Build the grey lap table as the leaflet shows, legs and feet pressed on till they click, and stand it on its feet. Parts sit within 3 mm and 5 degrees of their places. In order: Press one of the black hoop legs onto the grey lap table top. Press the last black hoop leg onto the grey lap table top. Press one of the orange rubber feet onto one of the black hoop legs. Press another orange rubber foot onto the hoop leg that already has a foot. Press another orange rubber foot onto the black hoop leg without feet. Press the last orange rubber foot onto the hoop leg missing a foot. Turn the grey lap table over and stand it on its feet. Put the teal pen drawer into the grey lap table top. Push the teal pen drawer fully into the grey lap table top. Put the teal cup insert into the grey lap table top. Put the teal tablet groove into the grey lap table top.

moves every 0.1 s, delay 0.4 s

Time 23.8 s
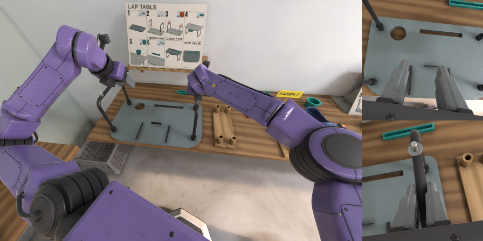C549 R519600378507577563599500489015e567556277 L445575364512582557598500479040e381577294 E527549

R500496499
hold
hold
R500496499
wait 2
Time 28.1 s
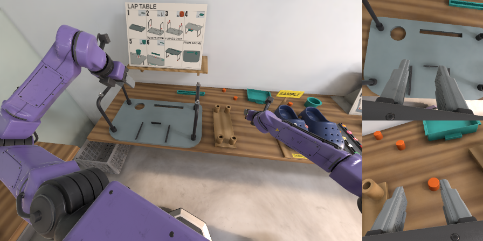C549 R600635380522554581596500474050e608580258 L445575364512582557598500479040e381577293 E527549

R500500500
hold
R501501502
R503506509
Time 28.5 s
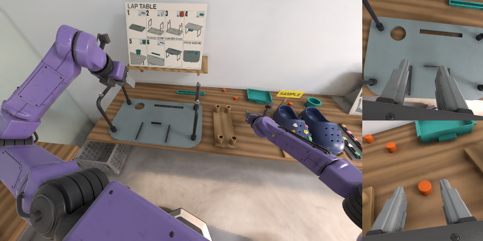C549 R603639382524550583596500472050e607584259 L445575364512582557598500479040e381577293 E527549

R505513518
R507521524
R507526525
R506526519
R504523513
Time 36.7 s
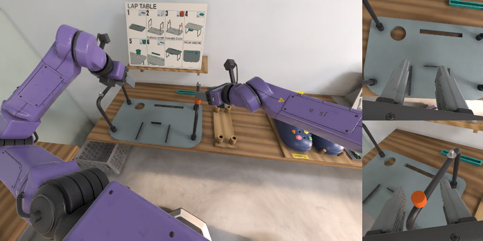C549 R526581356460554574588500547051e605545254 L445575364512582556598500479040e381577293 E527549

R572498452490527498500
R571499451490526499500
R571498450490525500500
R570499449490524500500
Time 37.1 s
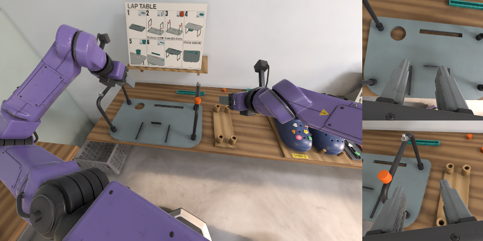C549 R546579344483561577598501521051e610539242 L445575364512582557598500479040e381577293 E527549

R570498448490523501500
R569499448490523501500
R568498448490522502500
R567498447491521502500
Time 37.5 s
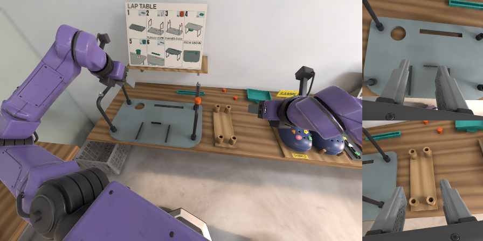C549 R571578327507569572599501490051e618537220 L445575364512582556598500479040e381577293 E527549

R566497447492519503500
R566496447492518503500
R560496451493515503500e507536463
R550496458494512502500e505533472
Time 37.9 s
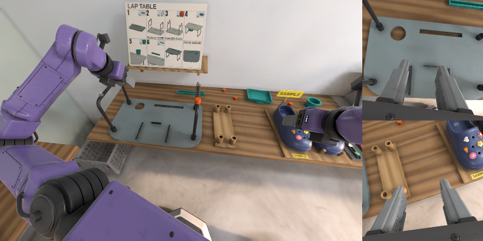C549 R593577311521576561594501467051e622542204 L445575364512582557598500479040e381577293 E527549

R535498470496508501500
R520499483497505501500
hold
hold
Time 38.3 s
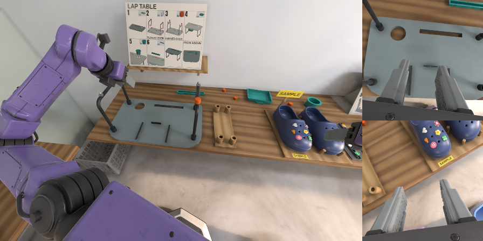C549 R610576297528580553588501452051e624550193 L445575364512582557598500479040e381577293 E527549

hold
hold
B501500501
B505500507
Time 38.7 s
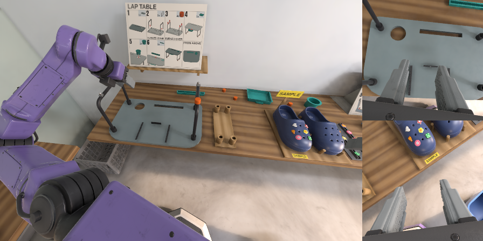C549 R617576291530582549585501447051e625557188 L445575364512582557598500479040e381577293 E527549

B514500518
B525501532
L500502503 B536501545
R501502505 L500502504 B545502557
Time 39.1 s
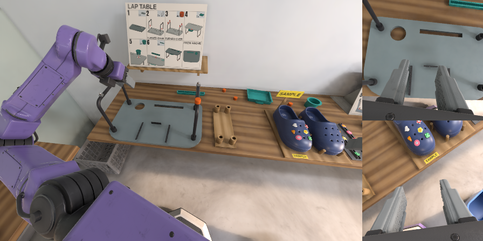C549 R617576291530582549585501447051e625557188 L445575364512582557598500479040e381577293 E527549

R500501504 B553503567
L498500501 B559504576
B563505580
R499500502 B566505582
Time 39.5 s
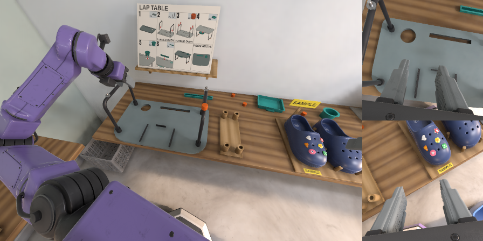C549 R617575291530582549585501447051e623557184 L445575364512582557598500479040e381577294 E527549

R499500502 B567505583
B565505580
B561505577
B555504569
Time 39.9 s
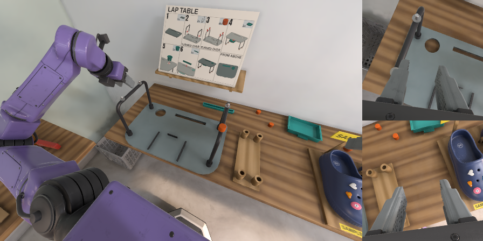C549 R617576291530582549585501447051e622556182 L444575364512582557598500480040e381577294 E527549

B549503559
R499499497 B540502549
R500499497 L501499498 B531502538
B519501524
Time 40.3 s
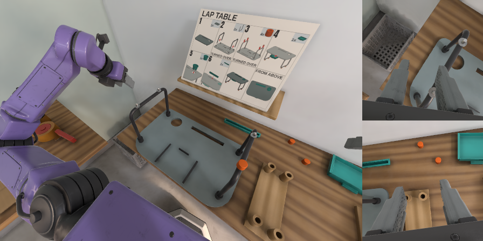C549 R617576291530582548585500447051e622556182 L444575364512582556598500479040e381577293 E527549

R499498496 B509501510
R500498495 L501499498
hold
L501499499
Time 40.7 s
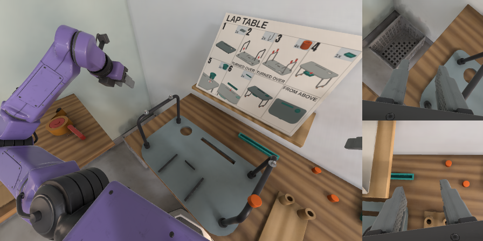C549 R617576291530582548585500447051e624556185 L444576363512582556598500479040e381577292 E527549

hold
R500501502
hold
hold
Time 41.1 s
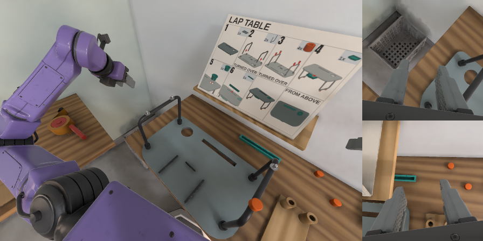C549 R617575291530582549585501447051e625557188 L445575364512582557598500479040e381577294 E527549

hold
hold
hold
B500500500 E492500
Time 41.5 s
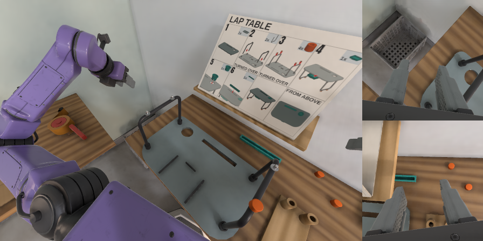C549 R617576291530582549585500447051e625557188 L445575364512582557598500479040e381577293 E527549

E468498
E434496
E400494
E377494
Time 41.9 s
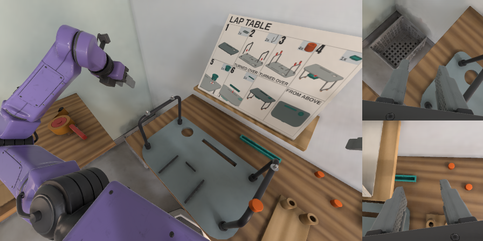C549 R617576291530582549585500447051e625557188 L445575364512582557598500479040e381577293 E527549

E372493
E385494
E416495
hold
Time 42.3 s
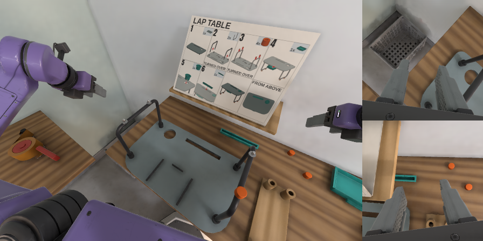C548 R592576325513582556597500477051e632557230 L406576339493582557599500512040e367577252 E509548

hold
hold
hold
hold
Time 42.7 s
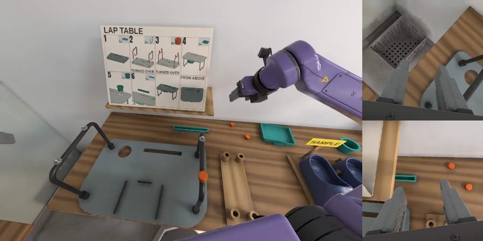C547 R550576352491582556599500515051e622557279 L372576296472582551588500548040e369578201 E487547

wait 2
R515504500498503500500
R532508500496506499500
R554515501494512499500
R568519502493517499500
R576524503493522500500
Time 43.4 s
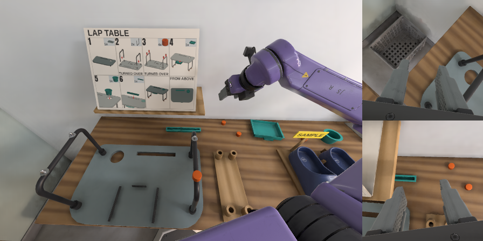C547 R544576354488582556598500520051e620557284 L369576290470582549585500552040e370578195 E484547

R579526504493526500500
R579527505494528500500
R579528506494530500500e506530481
R579529507495531500500
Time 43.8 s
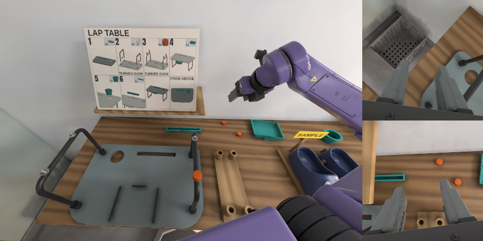C547 R560581355496585552600501507051e625569279 L369576290470582549585500552040e370578195 E484547

R579530507495532500500
R579530507496532500500
R578531507496533501500
R578532507497534501500
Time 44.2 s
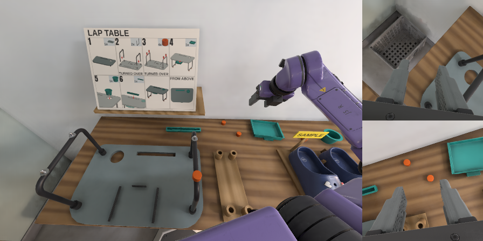C547 R585589357509589546598502478051e627581273 L369576290470582549585500552040e370578195 E484547

R577533507497536501500
R576534507498536500500
R575535507499537500500
R573536506499537500500
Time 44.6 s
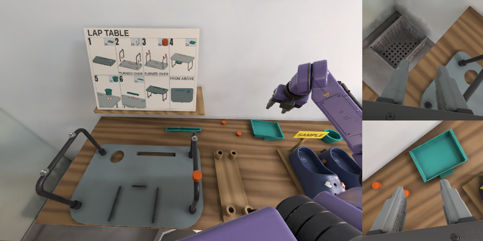C547 R610599359522591536584501446051e627585270 L369576290470582549585500552040e370578195 E484547

R571536506500538500500
R568536505500538499500
R564535504500538498500
R560535501501538497500
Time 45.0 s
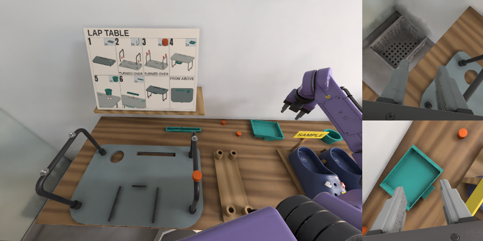C547 R630608362531592524561500421051e627585270 L369576290470582549585500552040e370578195 E484547

R556535498501538496500
R549534495501538495500
R540533493500536493500
R524529491500530492500
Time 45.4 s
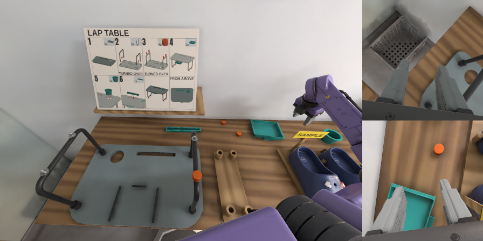C547 R654622364538592506519499402051e625577278 L369576290470582549585500552040e370578195 E484547

R511524490500523492500
R503516492
R500508494500507497500
hold
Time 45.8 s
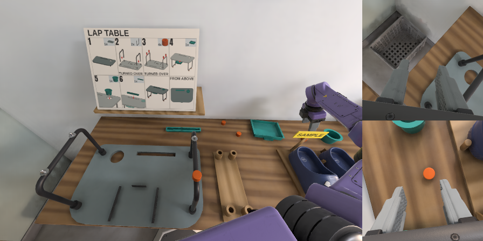C547 R668632362541591492483498401051e620569288 L369576290470582549585500552040e370578195 E484547

hold
hold
hold
R505510498
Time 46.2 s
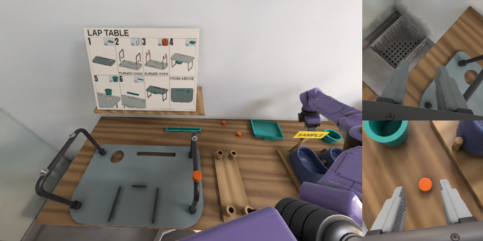C547 R671638359545588482464500407051e617569293 L369576290470582549585500552040e370578195 E484547

R510520496
R513530495
R513534495
R510531496
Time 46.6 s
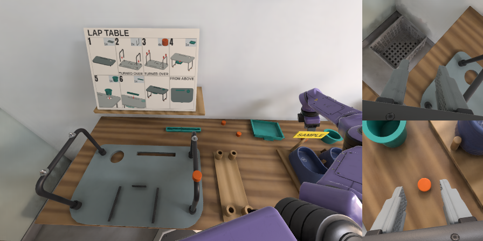C547 R671638359545587482463500407051e617569293 L369576290470582549585500552040e370578195 E484547

R506526497
R503516499
R501508500
hold
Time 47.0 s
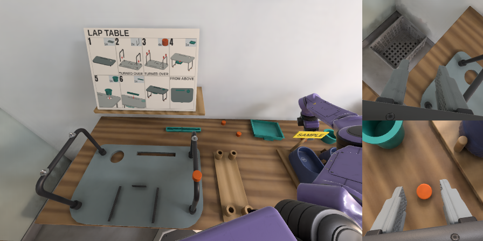C547 R674646358545587482463500407051e616572295 L369576290470582549585500552040e370578195 E484547

hold
hold
R500500500500500500460
R500500500500500500460
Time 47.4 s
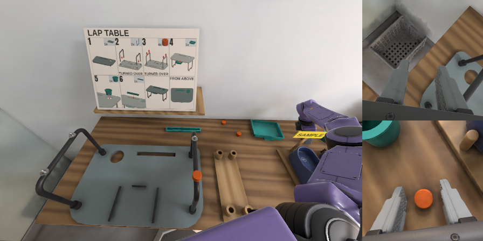C547 R676652357545587482463500407051e614575298 L369576290470582549585500552040e370578195 E484547

R500500500500500500460
R500500500500500500490
R500500500500500500490
R500500500500500500490
hold
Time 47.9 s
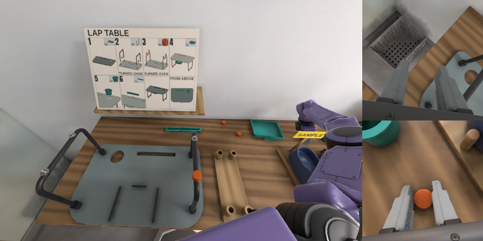C547 R676653357545587482463500407025e614575298 L369576290470582549585500552040e370578195 E484547

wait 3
R490489503500501500500
R478478508500502500500
R463465512
R452457514
R445453512500499500500
R441452511500497500500
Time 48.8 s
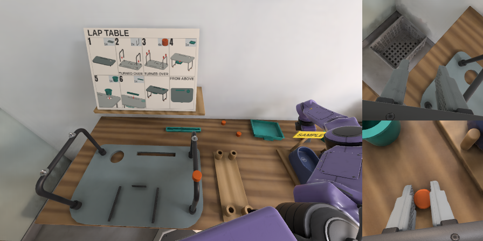C547 R675652358545587482463500407025e615574297 L369576290470582549585500552040e370578195 E484547

R438454508499494500500
R437455505499492500500
R436456502499490500500
R435457500499489501500
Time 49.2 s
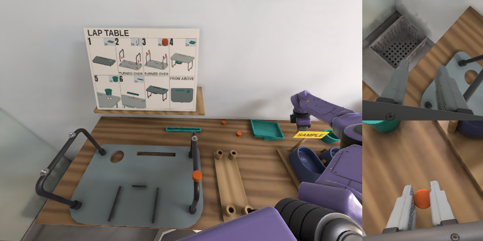C547 R660638362545587482463501407025e618567292 L369576290470582549585500552040e370578195 E484547

R434459497499488501500
R433461495499486501500
R433463492499485500500
R432464491499484500500
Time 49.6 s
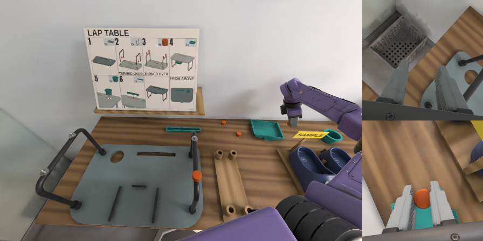C547 R640624364547587487471501404025e619563288 L369576290470582549585500552040e370578195 E484547

R432465489499483500500
R431467487499482501500
R431468485499481501500
R431469484499480501500
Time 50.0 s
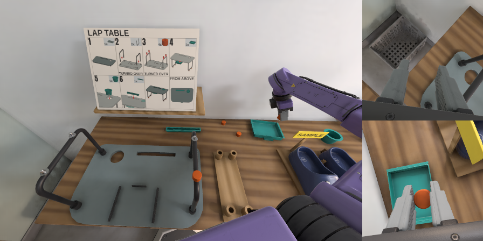C547 R622613363548588493484501401025e619559286 L369576290470582549585500552040e370578195 E484547

R430471482499480500500
R430472481499479500500
R429474479499478500500
R429476477499477501500
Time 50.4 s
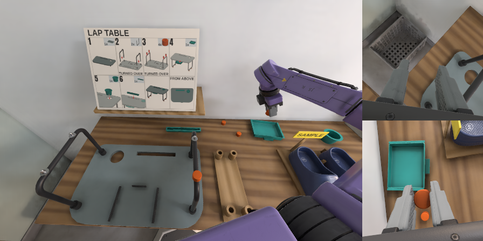C547 R598601358548587503505500400025e617550287 L369576290470582549585500552040e370578195 E484547

R429478475499476501500
R429480473499475501500
R429482472499474501500
R429484470499473501500
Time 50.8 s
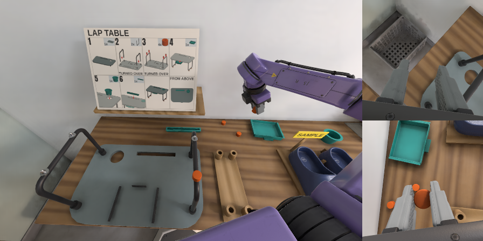C547 R579593353548587512525500403025e613544288 L369576290470582549585500552040e370578195 E484547

R429486468499472501500
R429489465499471501500
R430493462499470501500
R432497459499468501500
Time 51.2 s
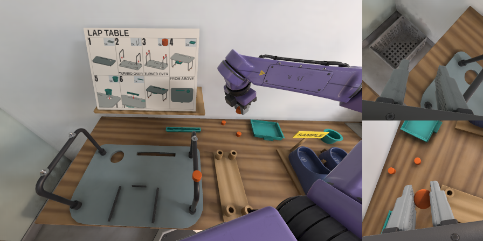C547 R556586345543587524550500413025e606537291 L369576290470582549585500552040e370578195 E484547

R435504455499467501500
R441510453499467501500
R453515457499472501500
R467517464499479501500
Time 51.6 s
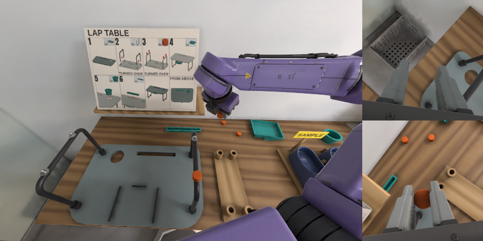C547 R534582335534587536573500432025e597531294 L369576290470582549585500552040e370578195 E484547

R482514477499487501500
R492509487
hold
R499501498499499500500
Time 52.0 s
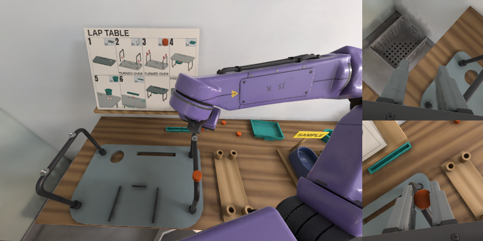C547 R515583321520587545592500461025e588528298 L369576290470582549585500552040e370578195 E484547

hold
hold
R501502506
R503505512
